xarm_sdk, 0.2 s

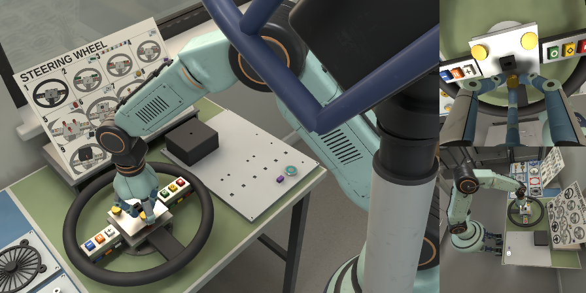R 456 197 92, 0 0 -100, -74 -68 0, 27, tips 0 -22 147, 18 10 147, -19 11 147. Base. Camera -84 494 823, 51 -53 -68, -75 -66 -5
arm.set_servo_cartesian([456.2, 197.0, 91.8, 180.0, -0.2, -47.3])
arm.set_gripper_position(162)
arm.move_thumb(0.0, -21.7, 146.8)
arm.move_index(18.5, 10.5, 146.6)
arm.move_middle(-18.7, 10.9, 146.5)
base.move(0.0, 0.0, 0.0)

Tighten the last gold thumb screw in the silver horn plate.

arm.set_servo_cartesian([456.2, 197.0, 90.1, 180.0, -0.2, -41.1])
arm.set_gripper_position(160)
arm.move_thumb(0.0, -21.6, 146.8)
arm.move_index(18.2, 10.4, 146.7)
arm.move_middle(-18.4, 10.9, 146.6)
base.move(0.0, -0.1, 0.0)
